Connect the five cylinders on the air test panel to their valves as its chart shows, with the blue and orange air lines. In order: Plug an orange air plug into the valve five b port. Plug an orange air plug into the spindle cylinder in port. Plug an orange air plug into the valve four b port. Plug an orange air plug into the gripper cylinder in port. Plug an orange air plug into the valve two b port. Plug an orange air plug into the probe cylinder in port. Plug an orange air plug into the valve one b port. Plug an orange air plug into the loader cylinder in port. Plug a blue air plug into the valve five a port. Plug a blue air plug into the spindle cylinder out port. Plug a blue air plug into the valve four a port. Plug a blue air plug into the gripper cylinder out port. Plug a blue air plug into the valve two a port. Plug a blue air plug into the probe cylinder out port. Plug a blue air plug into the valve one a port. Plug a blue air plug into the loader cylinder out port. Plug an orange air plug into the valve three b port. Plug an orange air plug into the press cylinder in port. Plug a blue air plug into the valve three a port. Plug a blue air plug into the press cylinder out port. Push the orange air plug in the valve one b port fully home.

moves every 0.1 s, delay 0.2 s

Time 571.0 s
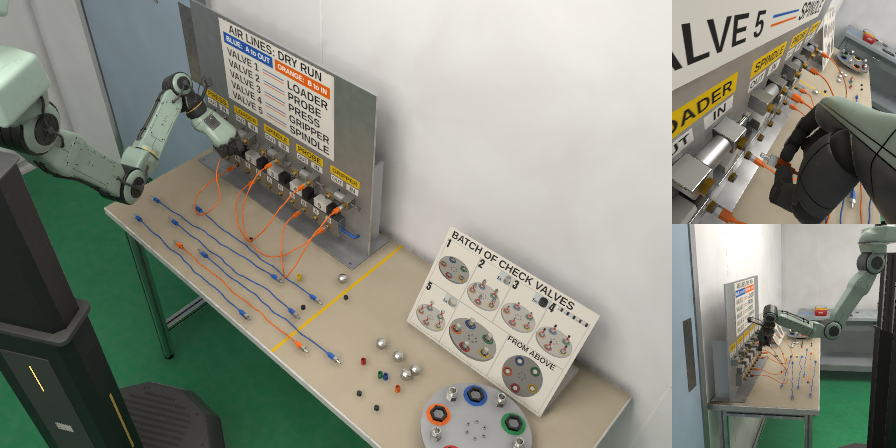C544 R421822660509597521576507435000t522543629i525567632m508554575r487552567e360789588

Rt503513493i502487491r500500499
Rt502509495i501491494m500500499
hold
Rt502509496m500500501
Rm500500501r500500501
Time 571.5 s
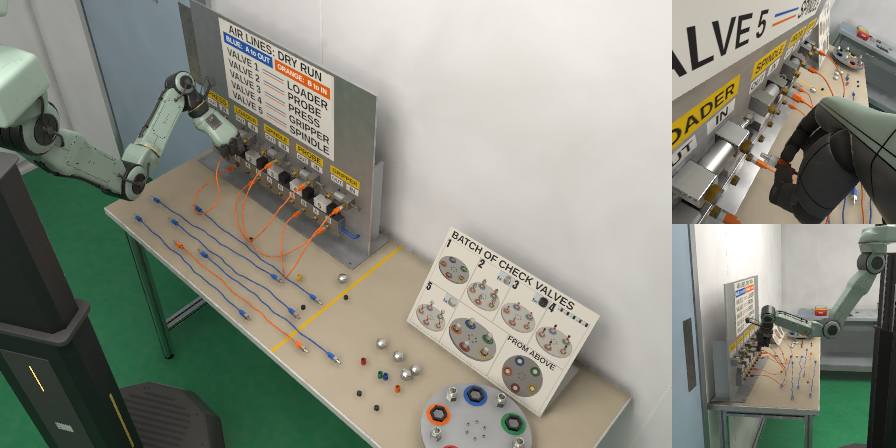C544 R421822660510597521575506434000t522542629i524567631m508554575r487552566e360789588

R500500501
R501500502
R502499504501501500500
R503499505
R503500505
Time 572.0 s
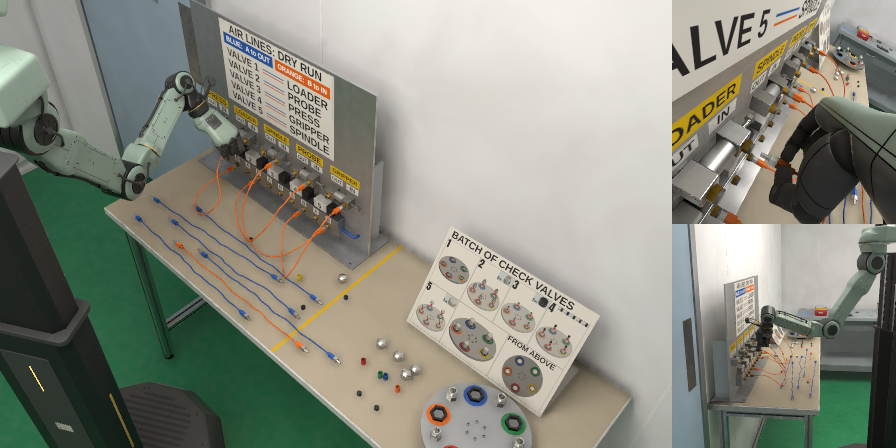C544 R421822661510597521575507434000t522542629i524567631m508554575r487552567e360789589

R503500504
R504500503
R504500503
R503500503
R502499502501500500500
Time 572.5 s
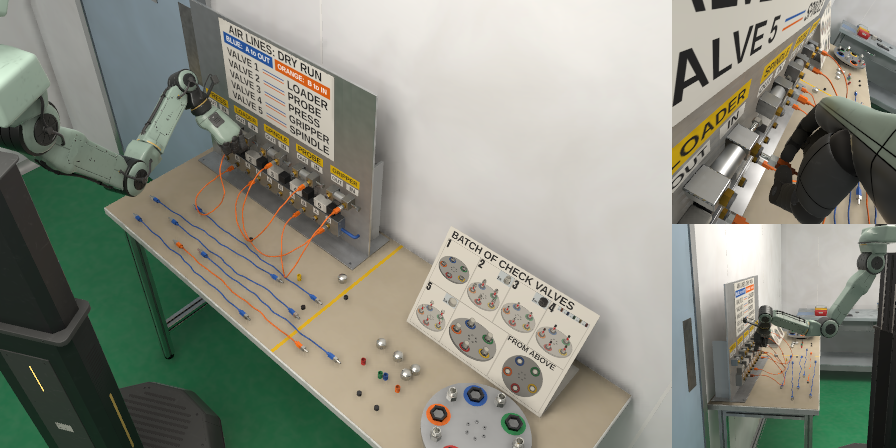C544 R423822663510597521574507433000t522542629i524567631m508554575r487552567e362787591

Rt502511495i502489494
R501500502t503513493i503487492
Rt503515492i503485491
Rt503516491i503484490
Rt503517491i502482488
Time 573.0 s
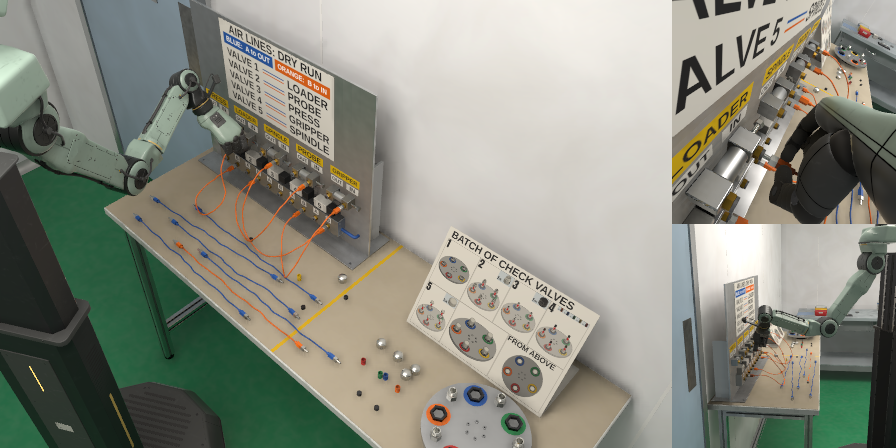C544 R424822663510597522574508433000t523543629i526568631m508554575r487552567e362787591

Rt503519490i502481487
hold
hold
hold
R501499502
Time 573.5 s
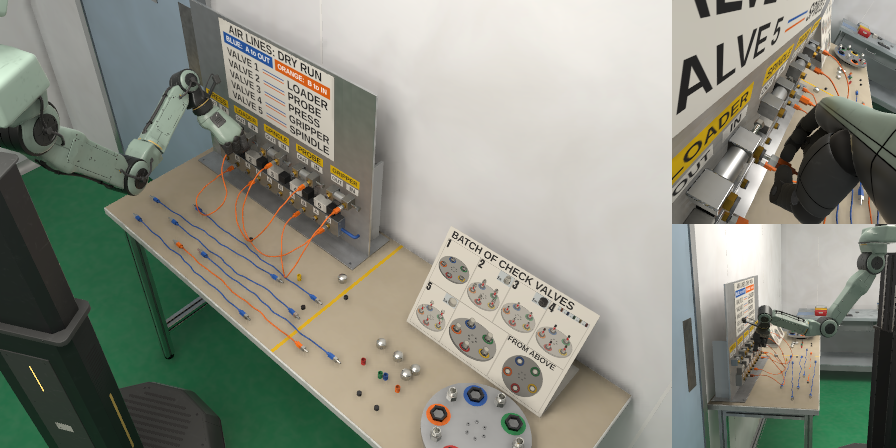C544 R424822664510597522574508433000t522543629i525568631m508554575r487552567e362787591

R503499504499499500500
R504499506
R504499507
R504499507
R505499508
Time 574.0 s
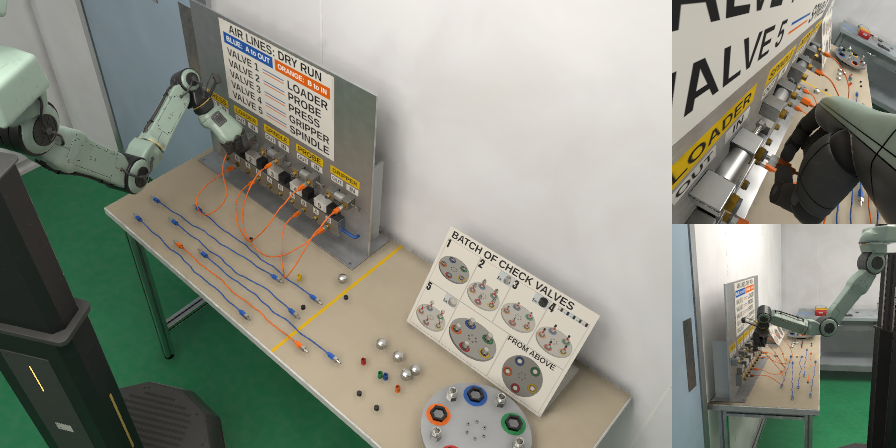C544 R424822664510597521574507433000t522543629i525568631m508554575r487552567e363786592

R506499509
R506499510
R506498510
R506498510
R501501501500500500500
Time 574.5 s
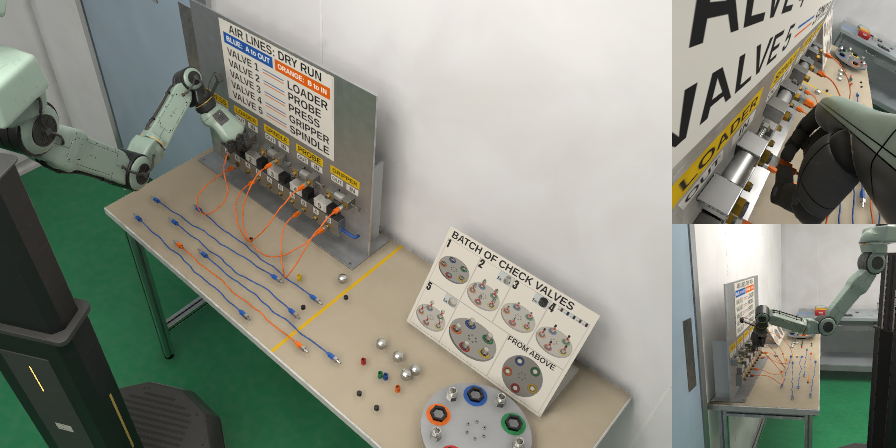C544 R426822666510597521574507433000t521543629i525568631m508554575r487552567e363784594

hold
Rt504518489i504481488
hold
hold
hold
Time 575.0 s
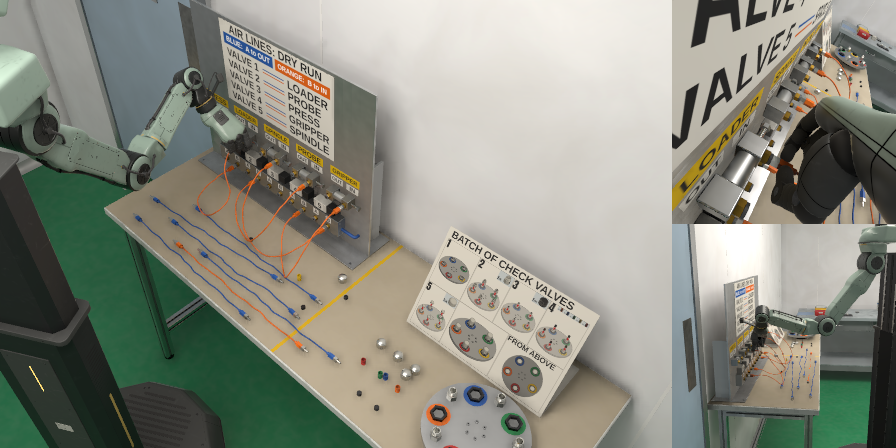C544 R426822665510597521574507433000t520543629i524568631m508554575r487552567e363785593

R499501501
R499501500
hold
hold
Rt502510495i502490494
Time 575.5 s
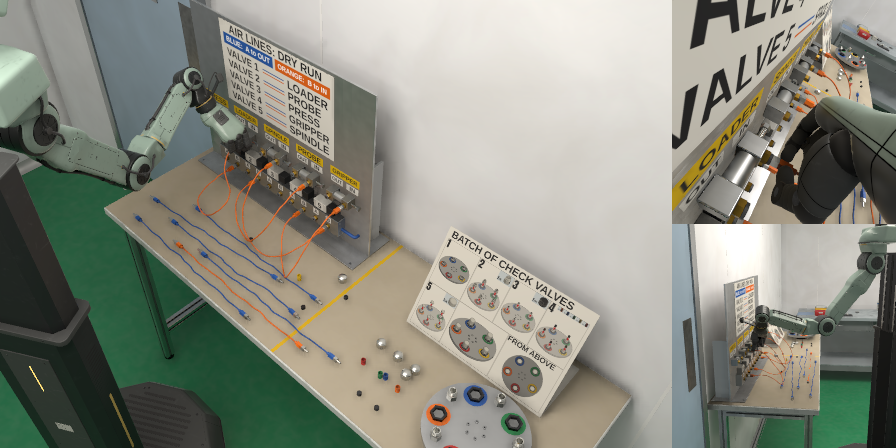C544 R426822665510597521574507433000t520543629i524568631m508554575r487552567e363785593

Rt499500500i500499500
Rt500499500i500501500
R499501500t500499500
Rt500499500i500501500
Rt500498500i500501500
Rt500494500i499506500m500500501r500500501
Rt501494500i499507499m500499506r500498505
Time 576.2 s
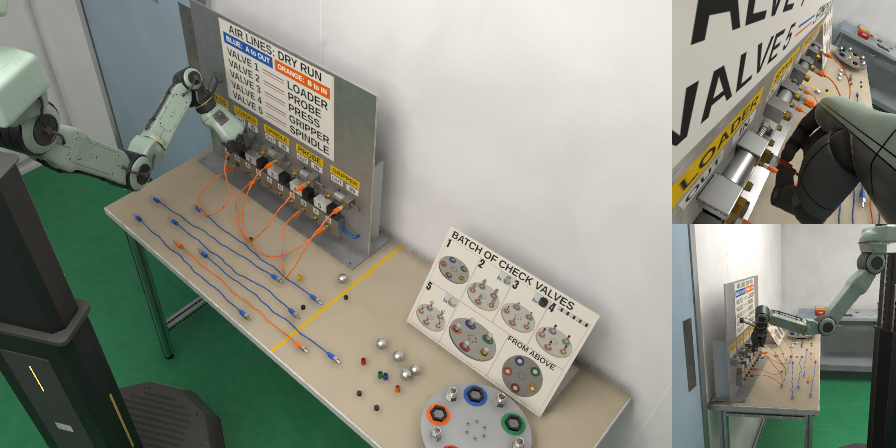C544 R425822665510597521574507433002t520541629i524569631m508554575r487552567e363785593

Rt501497500m500499507r500499506
Rt502501500i500501500m500500507r500499506
R497496496500498500500t501503500i500499500m500500507r500499506
R492490491500495500500m500499506r500498505
R490485484500494500500m500499505r500498505
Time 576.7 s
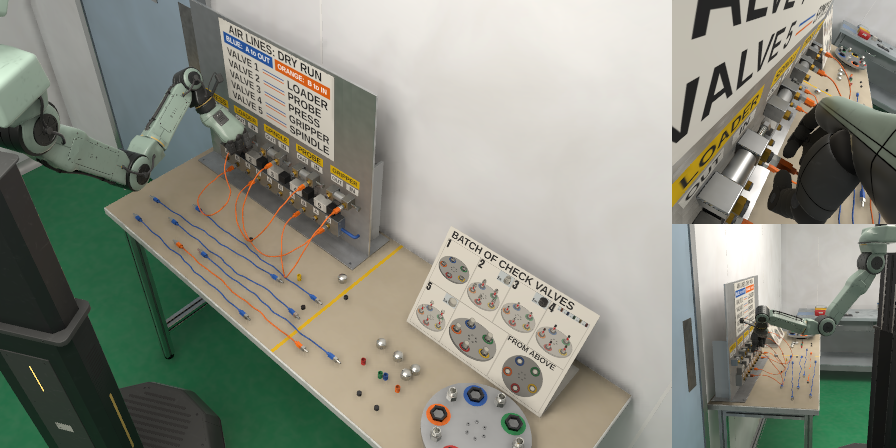C544 R425822665509597521575507434008t522537629i524575631m508554584r487550575e363786593

R493482477500493499500
R502485468500495499500
R514493460500499499500m500500501
R523500455500503499500t500495500i499504500
R526503454500507499500t500493500i499506499
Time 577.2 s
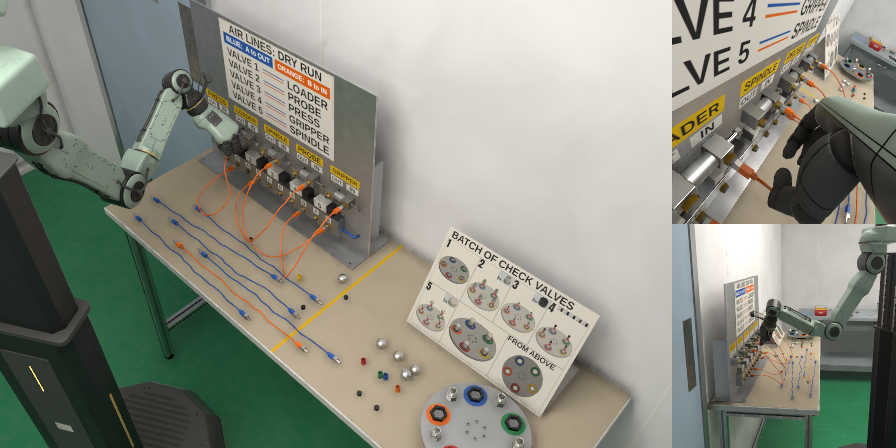C544 R425814650509597522581506441006t522539629i524575631m508552589r487548580e360794581

R526503454500510499500i499505500
R526503455500510499500
R526503455500510498500
R525504454500510498500
R525504455500511498500
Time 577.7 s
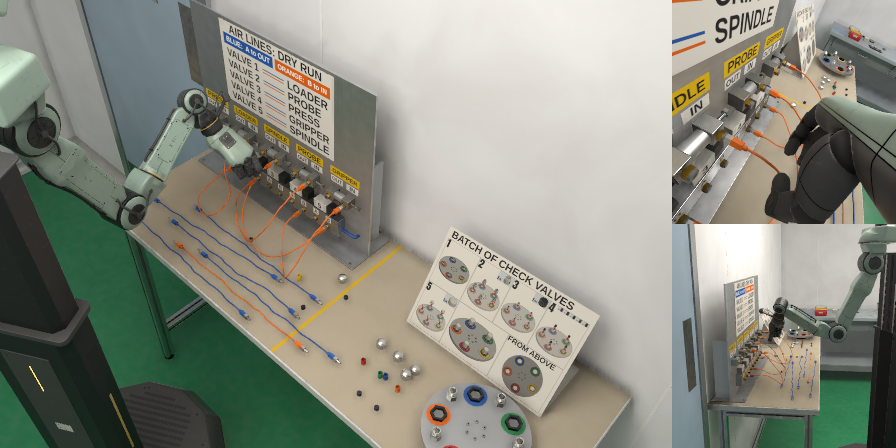C544 R439816625514597522570506429015t522532629i523580631m508552590r487548580e363799568

R525504455499512498500
R526503455499513498500
R526503456499514499500
R525503456499514499500
R525503455499513498500
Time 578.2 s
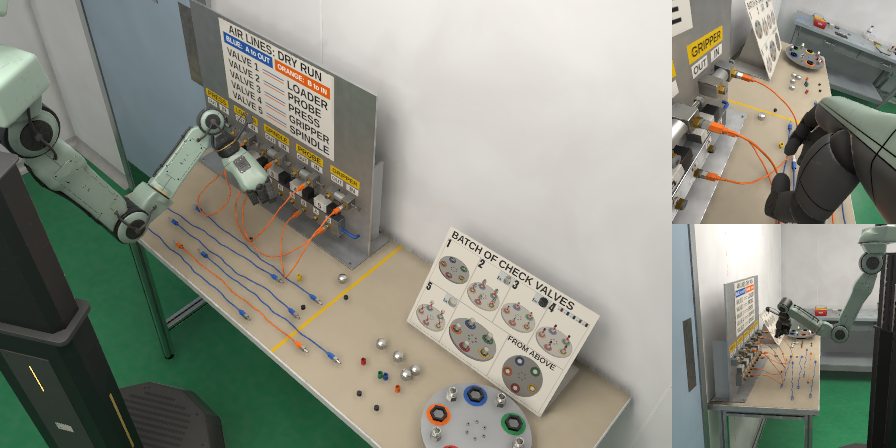C544 R454818599521596518552504415015t522532629i523580631m508552590r487548580e366800560

R525504455499513498500
R526503455499514498500
R526503456499514498500
R526504456499513498500
R524512459499513498500
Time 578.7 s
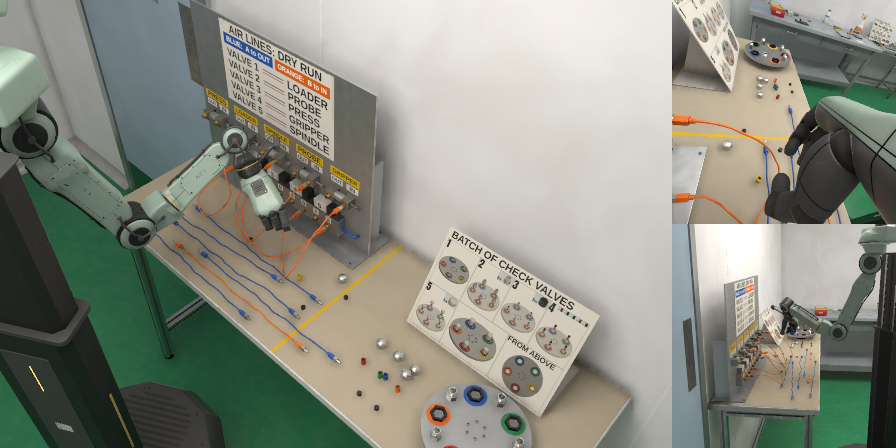C544 R468820574527596511529503404015t522532629i523580631m508552590r487548580e373799555

R520525466499513498500
R515537474499512498500
R511544482499512498500
R508549486499512498500
R507550488499512498500
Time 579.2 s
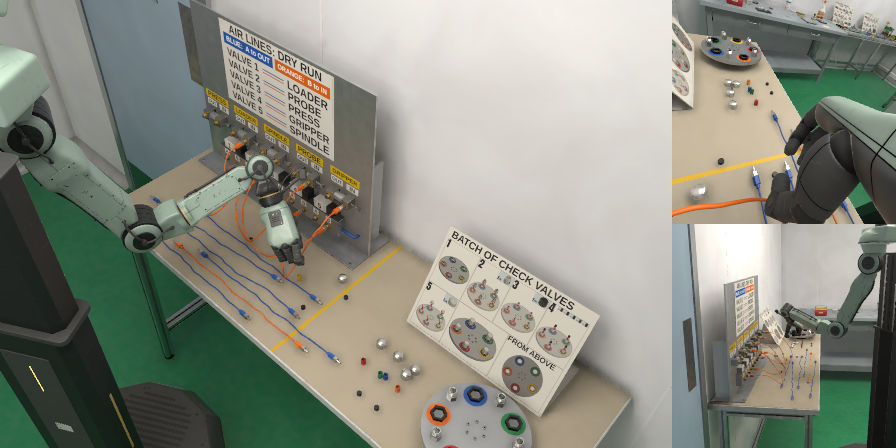C544 R479835556531595503506501400015t522532629i523580631m508552590r487548580e378798551

R506547491499511499500
R504540494499509499500
R502532496500507499500
R500524498500505499500
R500514500
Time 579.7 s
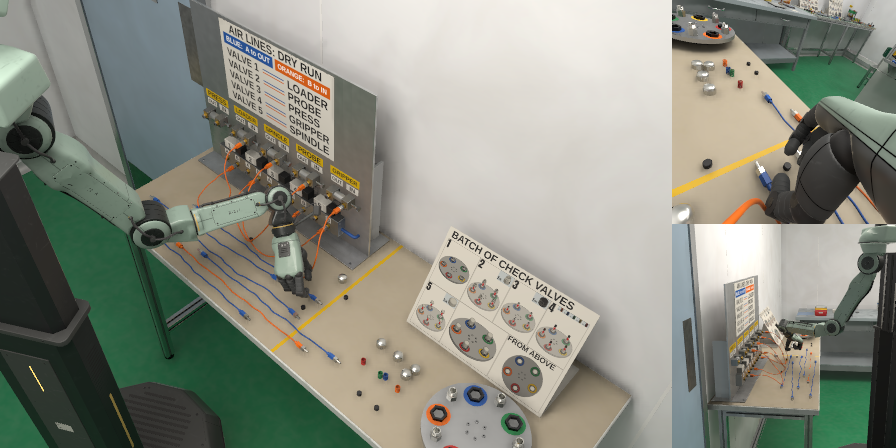C544 R482859551533594495486500401015t522532629i523580631m508552590r487548580e384795553

hold
hold
R499500500
hold
hold
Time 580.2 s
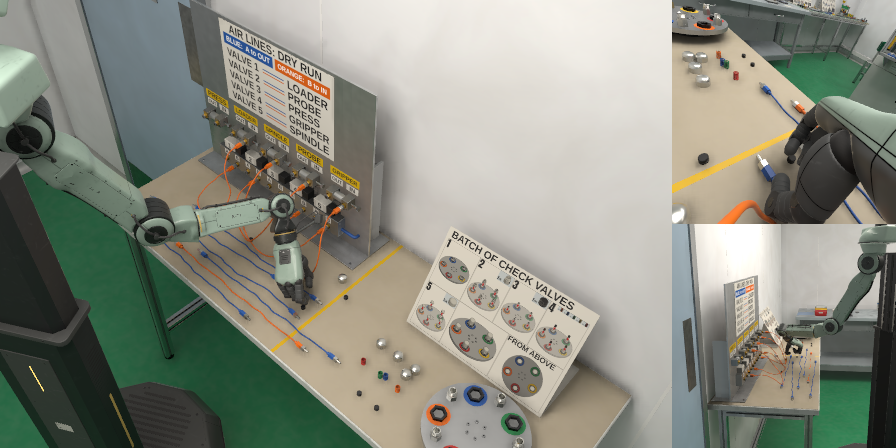C544 R482863551533594495485500401015t522532629i523580631m508552590r487548580e385794553

R508506500
R514512499
R511512500
R504511500
R500509500
R499506500
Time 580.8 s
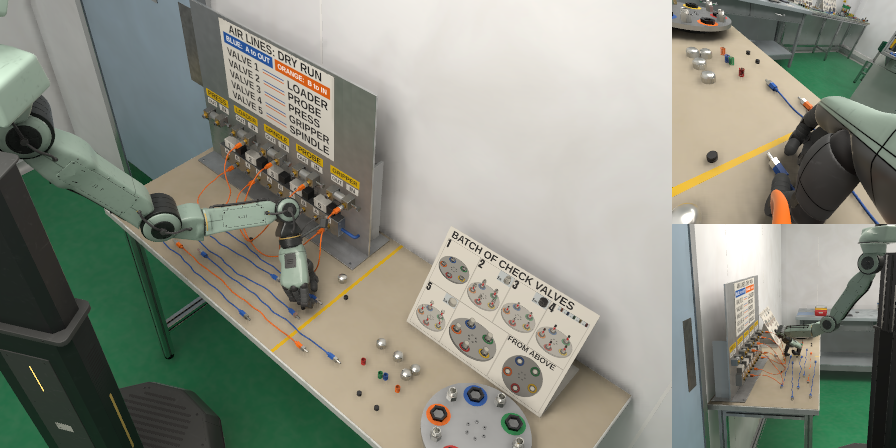C544 R486867551533594494484500401015t522532629i523580631m508552590r487548580e391791555

R499503500
R501502501
hold
R500501500t500503500i500496500
Rt501505500i501495500
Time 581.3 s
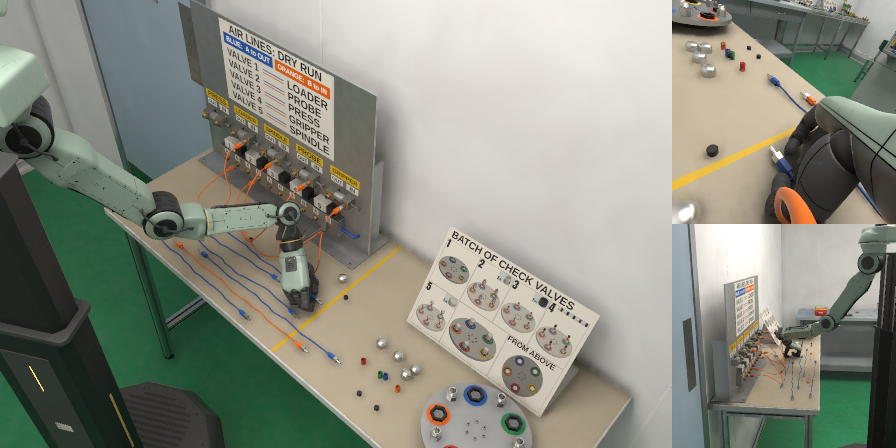C544 R486870551533594495485500401015t522532629i523580631m508552590r487548580e392790555

Rt500505500
Ri501495500
R500501500500501500500i501495500
Rt500502500i501495500
Rt500502499i500496498m500500499r500500499
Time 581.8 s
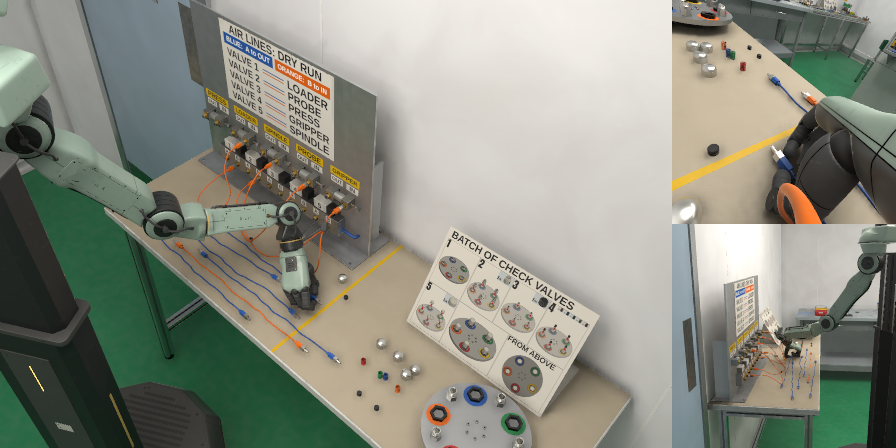C544 R486870551533594495484500401008t522536629i524574631m508552590r487548580e392790555

Rt500503499i500496498m500500498r500500498
R500499499m500500497r500500497
R500495500
R499491501t500503499i500498499m500500498
R497488502t500503499i500497499r500501499
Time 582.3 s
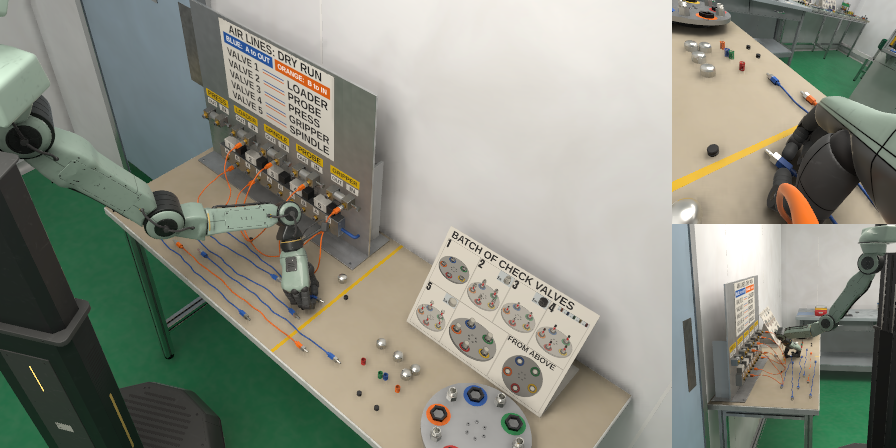C544 R486870551533594495484500401003t522539628i524569629m508552587r487548577e392790555

R497487503t500503499m500500498r500501498
R497487503t501504499i501496499m500500497r500501497
R498491502t501505499i501496499m500500496r500500497
R499496501i501495498m500500496r500500497
R500499500t501506498i501494498m500500497r500501497
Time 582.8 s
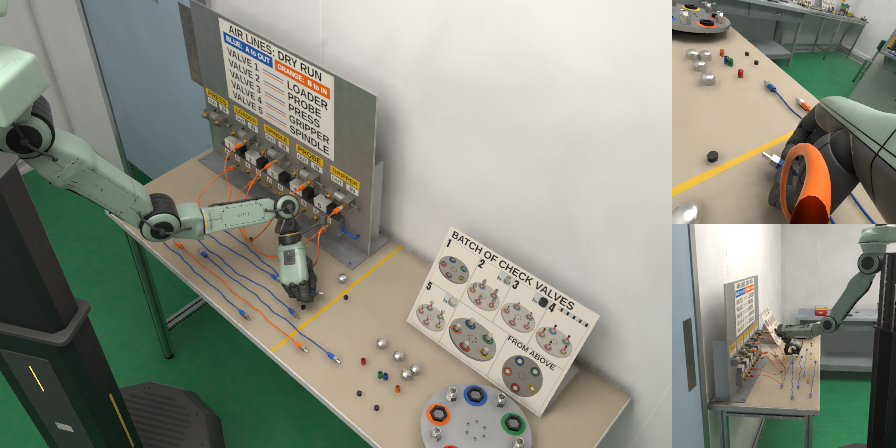C544 R485863552533594495484500401001t522540628i525568629m508552584r487549574e389792554

Rt501507497i501493497m500501497r500501497
Rt501508497i501492497m500501497r500501497
Rt501509496i501492496m500501497r500501497
R499499499
R495497493500498500500
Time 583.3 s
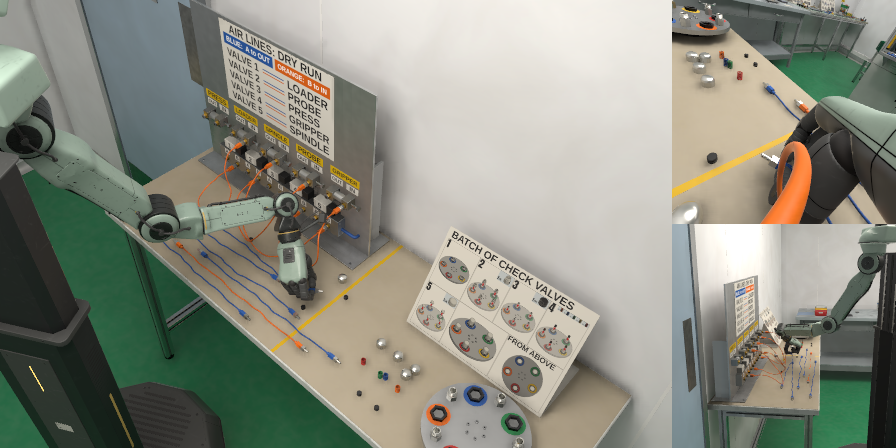C544 R485863552533594494484500401000t522541628i525567630m508553578r487551570e389792554

R490494485500497500500
R486488479500496500500
R484482477499494501500i502491496m500500499r500501499
R484473478499492501500t501512495i502490495
R487463481499492500500t502514494i503488493
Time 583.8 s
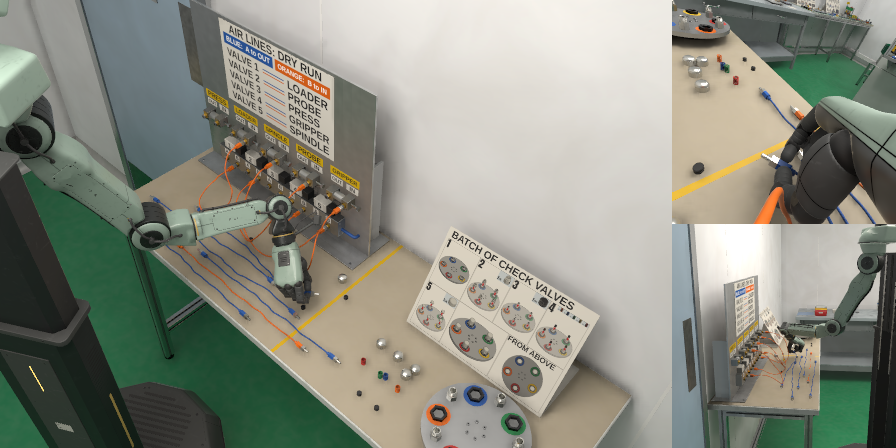C544 R480858545533594496489500401000t522541628i525567630m508554577r487551568e378799548

R491456485499491500500i502487492
R494452489499491501500t502514493r500499501
R496451492499491501500t502514492i501486491m500500501
R496451494499491501500t502515492
R497450496499491501500t502516492i503485491
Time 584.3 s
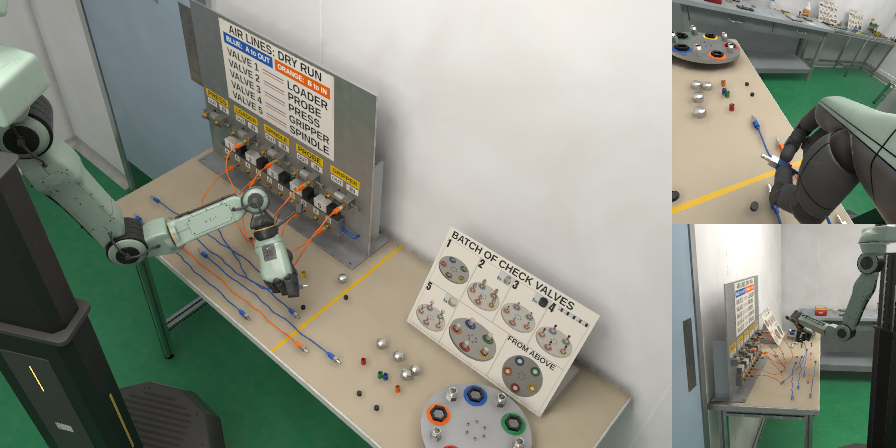C544 R474836537532595501506499400000t522542629i525567631m508554576r487552568e369802543

R498450498499491500500t502516491
R499456510499491500500t502517491i503484490
R500464525499491501500
R503480538499490501500t503518490i502483489
R505497546499490501500
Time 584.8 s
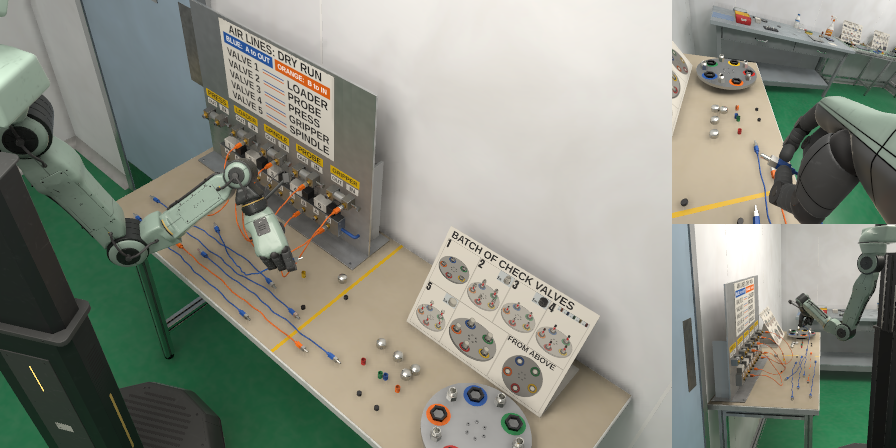C544 R472810538531595505524498403000t522542629i527567631m508554577r487551568e373801544

R505507549500491501500m500500499r500501499
R505510549500491500500t502514492i503486491m500500498
R505511549500490500500t502516491i503485490
R505511549500490500500t503518490i504483489
R506514548500490500500t503519489i504482488
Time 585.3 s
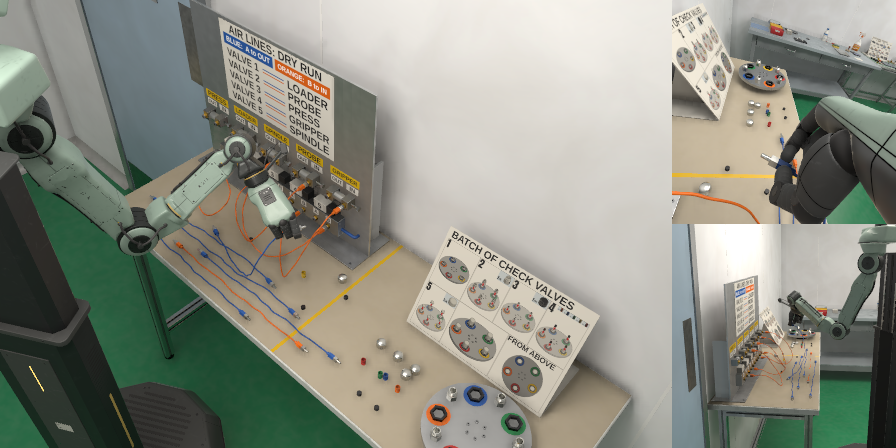C544 R475810564529595509541496409000t522542629i525567631m508554576r487552567e375799552

R506518546500491500500i503482488
R506526540500491500500
R507533533500490500500
R506541522500490500500
R504546514501490500500
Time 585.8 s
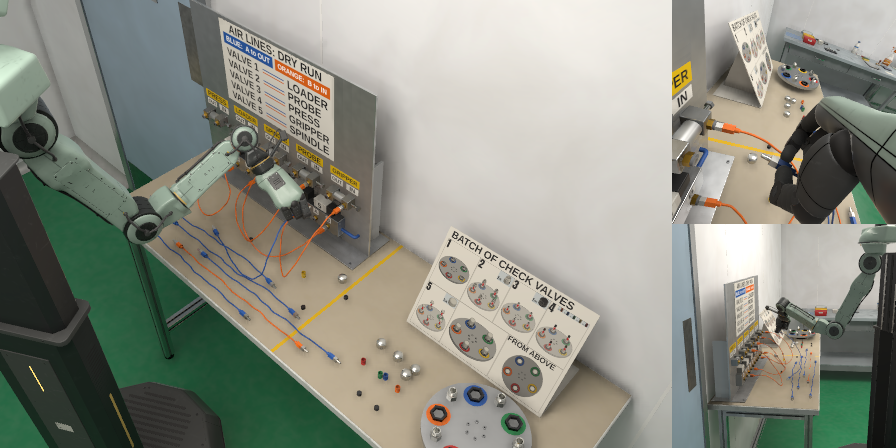C544 R478821589526596512556495418000t522542629i524567631m508554575r487552567e375798559

R499547514501490500500
R493543519500491500500
R490536522500492500500
R491528522500493499500
R497521517500495499500
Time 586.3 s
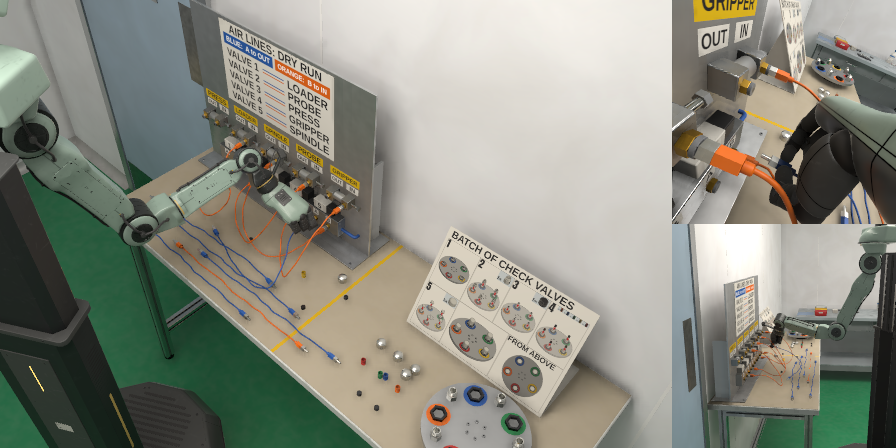C544 R477845600522596515570495429000t522542629i524567631m508554575r487552567e371799558

R503516511501497500500
R504509505
hold
Rt503517491i504483490
Rt502513494i503487493m500501499r500500499
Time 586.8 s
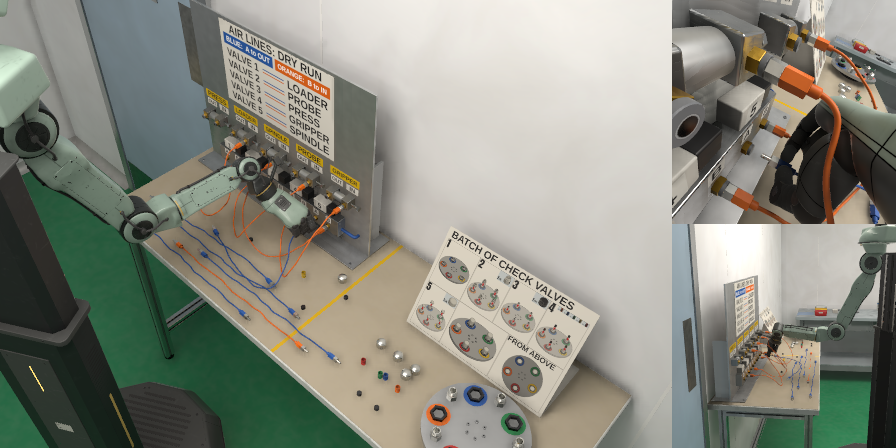C544 R477854606522596517575495434000t522542629i524567631m508554575r487552567e372799560

Rt501510496i502490495
hold
Rt501510495m500500501
hold
hold
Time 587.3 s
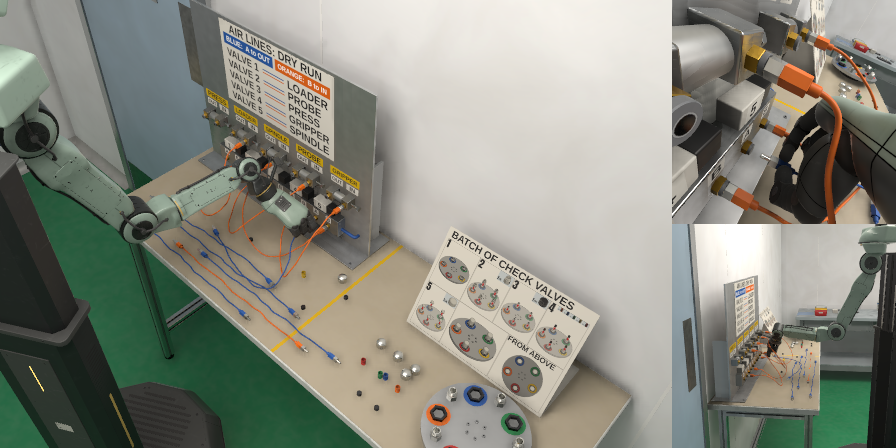C544 R477854606522596518575495434000t521542629i525567632m508555574r487552566e371799560

hold
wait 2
R501500501
R502500502500502499500
R503500504500504499500
R503500505500504499500
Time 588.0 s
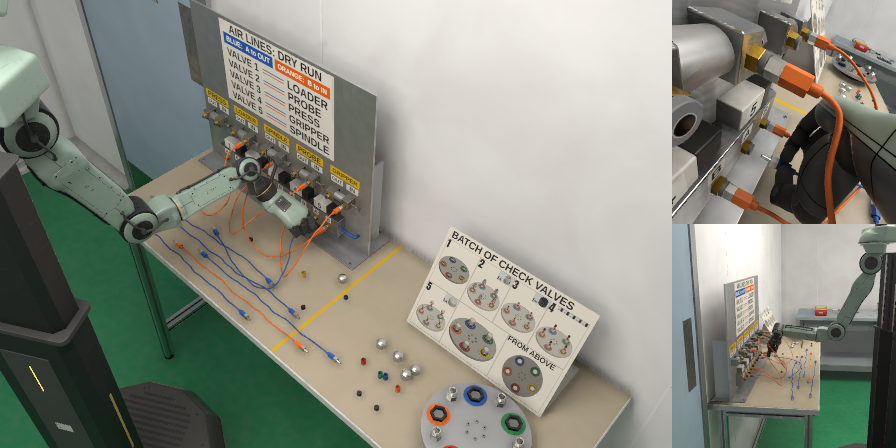C544 R477854607522596518575495434000t521542629i525567632m508555575r487552566e372798560

R504500505500503499500
R503500504
R503499503501500500500
R503499503502500498500
R503499503502500498500t502511495i502489494r500500501
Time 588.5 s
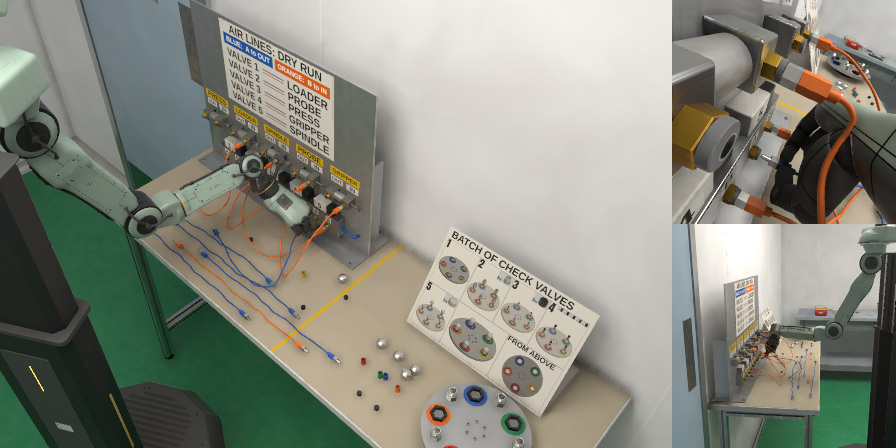C544 R479854609525595517571494430000t521542629i525567632m508555575r487552566e374797563

R502498503501500499500t502513494i502487493
Rt503515493i503485491
Rt503517491i503483489
R500500500t504519490i504481488
Rt504520489i504480487
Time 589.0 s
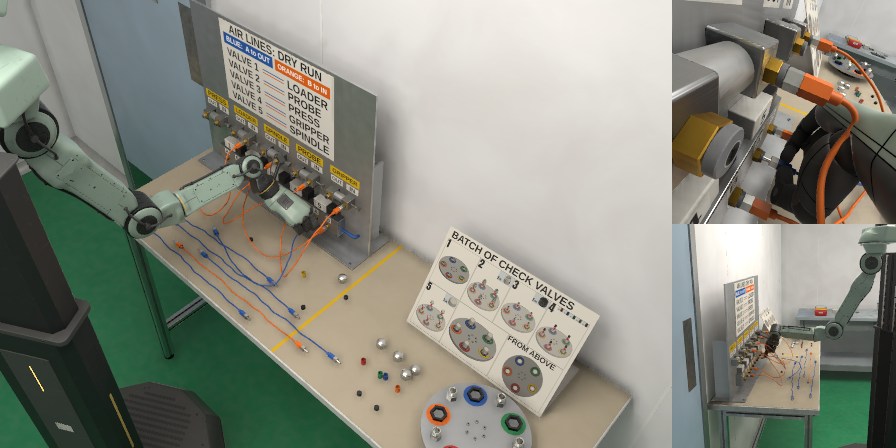C544 R480854610527594519571494430000t521542629i524567632m508555575r487552567e374797563

hold
hold
hold
hold
Rt504521489i505479486
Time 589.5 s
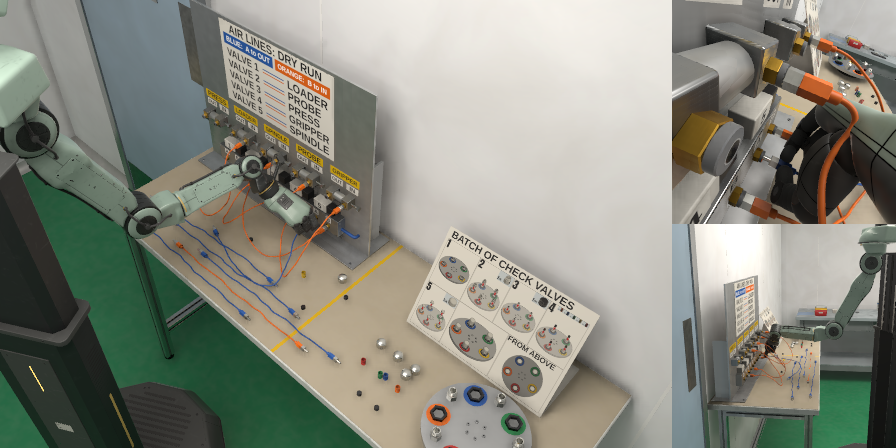C544 R480854610527594519571494430000t521543629i524567633m508555575r487552567e374797562

R501499501
R502498502502501498500
R503497504504501497500
R504497505503500497500
R505497506
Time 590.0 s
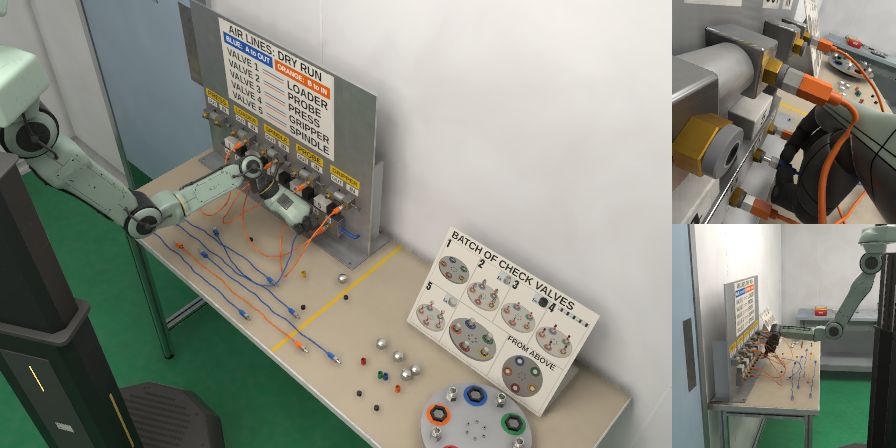C544 R480854610528594521570495429000t520543630i524567633m508555575r487552567e373797562

R505497507501500499500
R506497508
R507496509
R508496511
R509497511
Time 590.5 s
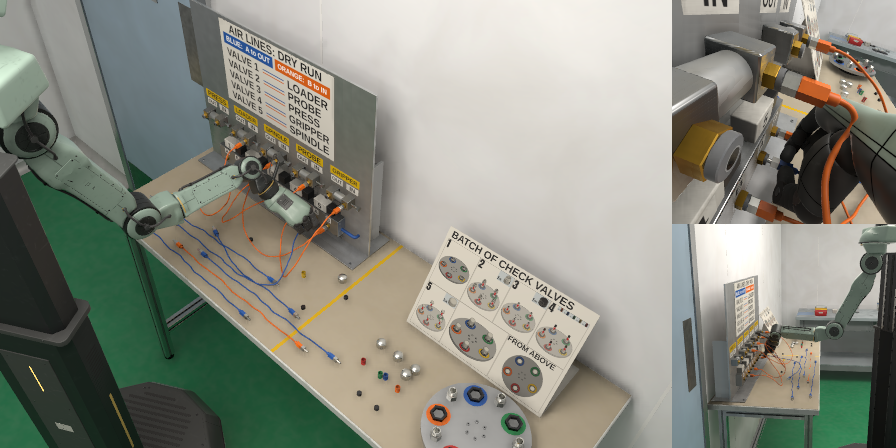C544 R481853611530593523570495429000t519544629i524568633m508555575r487552567e374797563

R500501500500500500500
hold
hold
hold
hold
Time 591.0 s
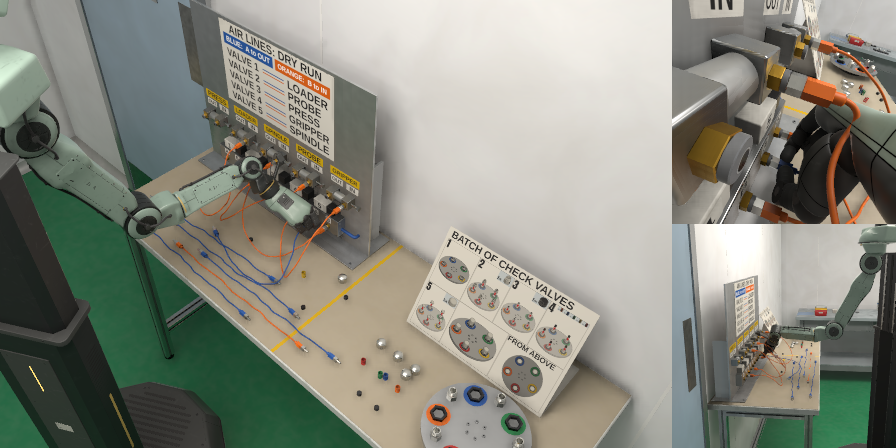C544 R482853612530592523570495429000t520544630i524568633m508555575r487552567e374797563

hold
R499501499
R498501498
hold
hold
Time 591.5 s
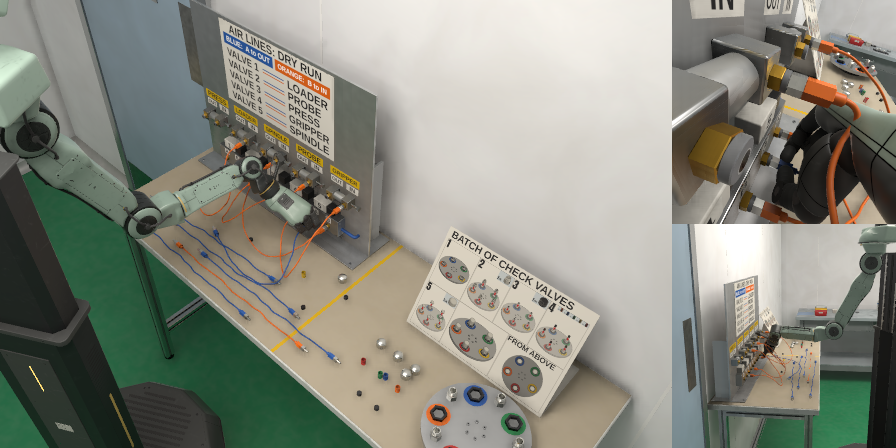C544 R481853612530592523570495429000t520544630i524567633m508555575r487552567e373797562

R500500500500500500500
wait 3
Ri505479486m500499501
Rt504512493i503488491m500498505r500498504
Rt503501498i501500496m500498510r500499506
Rt502495499i499506497m499501509r500497509
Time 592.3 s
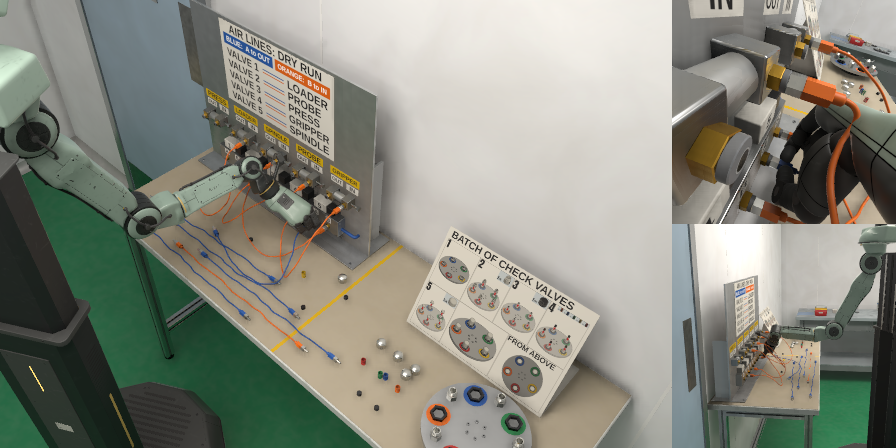C544 R481853612530592524571495429000t520544630i524567633m508554576r487552567e373797562

R500499500i499507497m500500508r500499507
Rt501494500i498506499m500500505r500499506
Ri500502500r500499504
Rt501495501m500500502r500499502
R497499499
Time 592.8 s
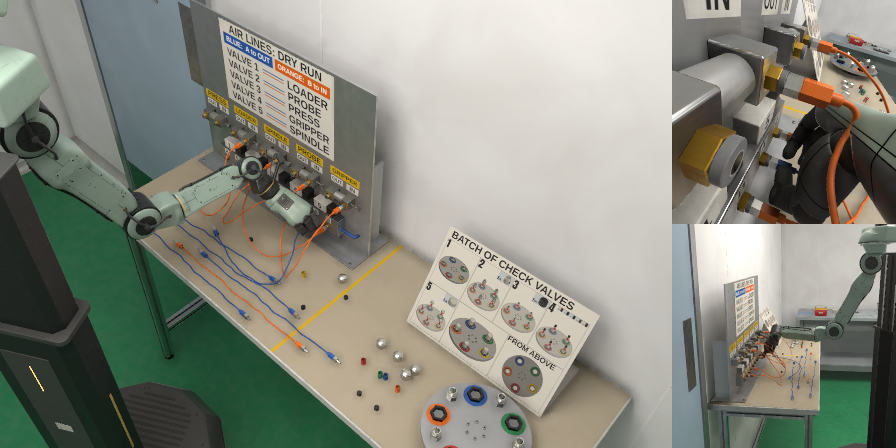C544 R482853611531592524570495429004t522540628i524575630m508552588r487549578e373797562

R490495492499501501500
R485491484499500501500t500496501
R487487476499497501500t499499501
R494481471499495502500t499502500
R506472469499493503500
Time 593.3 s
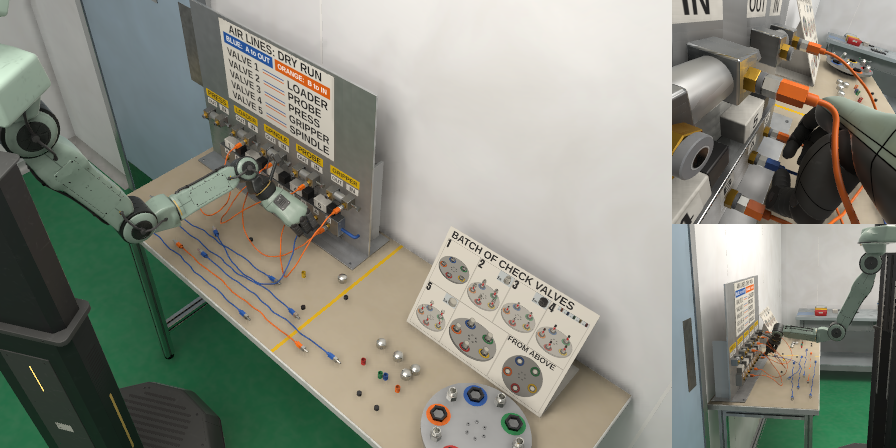C544 R477850607530593523571495430009t523536629i524574630m508553590r487548580e368801556

R512465473499491503500t500498499i499504500
R507457481499491503500t500497500
R498453488499491502500
R490451494499491502500
R480459500499491503500
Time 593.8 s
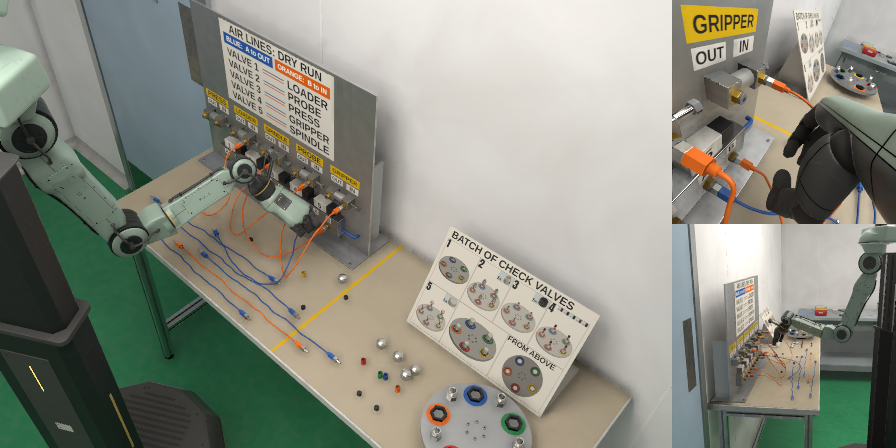C544 R479831593521594526581498441011t522535629i523578630m508553590r487548580e368802550

R467476507499491503500
R457493512498491503500
R453502515498491503500
R451505516499490503500
R451506516499490504500
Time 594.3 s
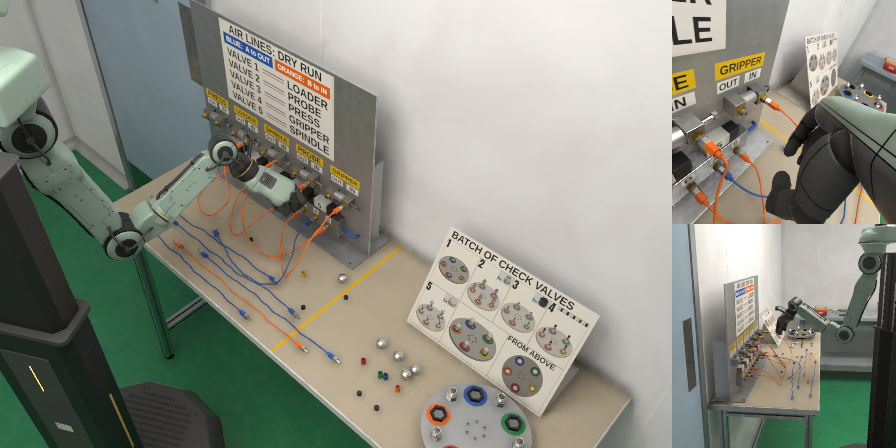C544 R462817595513596526590500456012t522534629i523578630m508553590r487548580e360804548

R452506516499491504500
R452506516499491503500
R452507516498490503500
R452509516498490503500
R454513515498491503500
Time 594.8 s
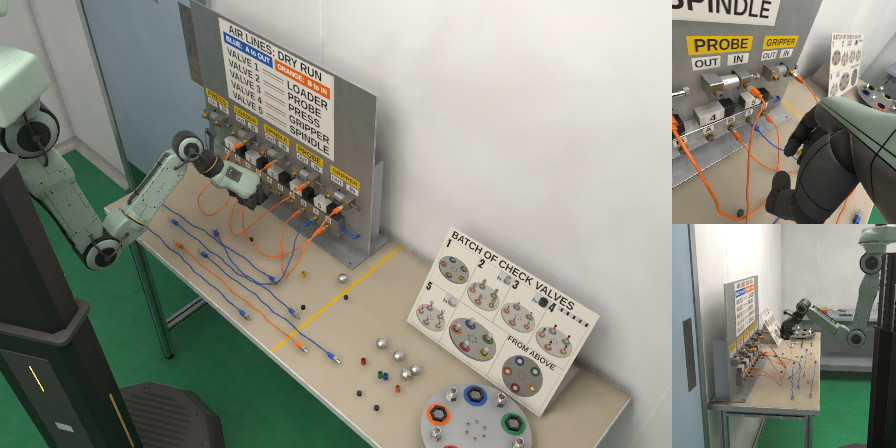C544 R435820603504597525596503473012t522534629i523578630m508553590r487548580e346807541

R458520514499491503500
R465529512499490504500
R475540508498490504500
R484548506498491503500
R490551504498491502500
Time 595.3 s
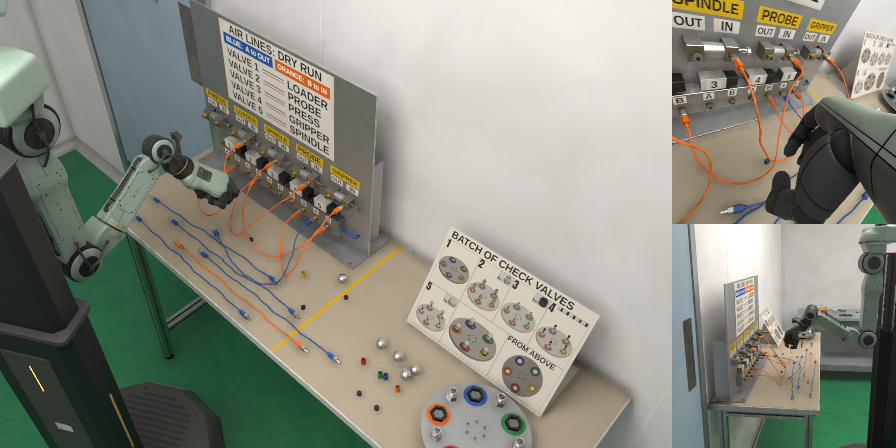C544 R413831610495598521599507491012t522534629i523578630m508553590r487548580e338807532

R494550502499491502500
R497543501499492501500
R499535500499494501500
R499526500
R499518500500499500500
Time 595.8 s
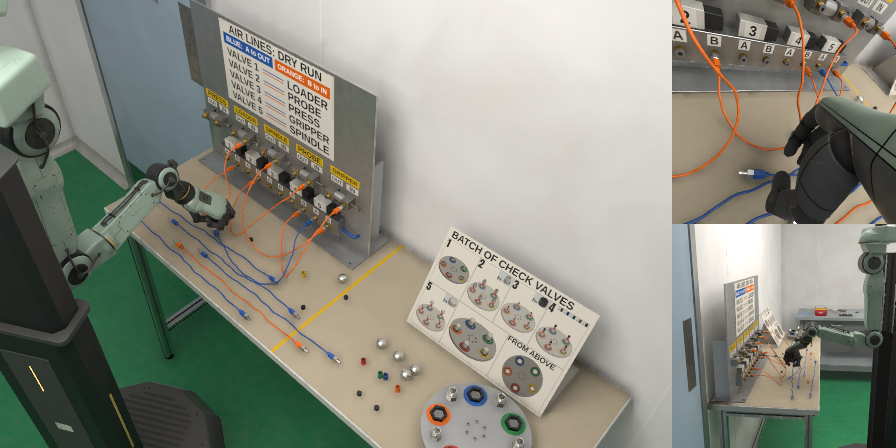C544 R409855612489598516599510507012t522534629i523578630m508553590r487548580e334807527

R500509500
hold
hold
R500501502500502500500t500499500i500501500
R499503504501505500500
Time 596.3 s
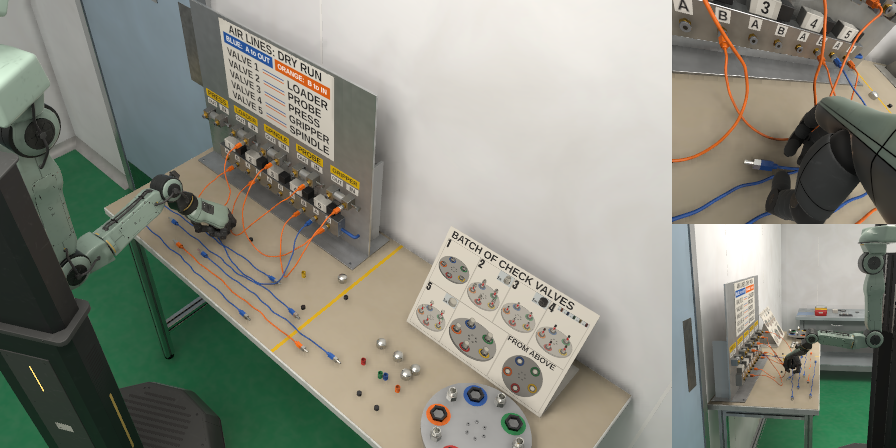C544 R408862612488598515599510509012t522534629i523578630m508553590r487548580e334807527

R499505507501508500500
R500506508501509500500
R500505508501508500500
R499505507500507500500
R500508504
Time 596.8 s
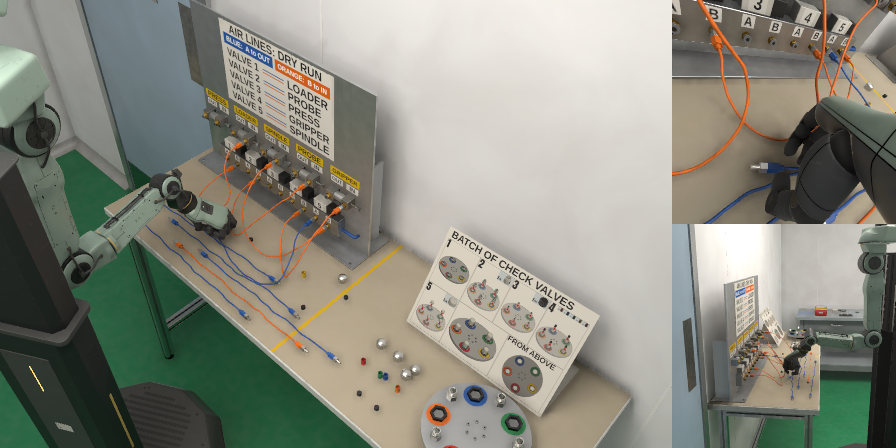C544 R408864615490598518599510497013t522534629i523579630m508553590r487548580e336807529

R500510501500501500500
R500509500
R500507500
R500504500
hold
